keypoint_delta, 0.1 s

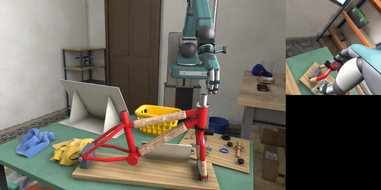R 266 175 780, 0 100 0, -8 0 -100, 58, tips 15 10 124, 21 83 125, 4 84 125. Base. Camera 1234, 0 26 97, 100 -2 0

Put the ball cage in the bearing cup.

R514546525500499503503500503t500500500i500500500m500501499 B500500500
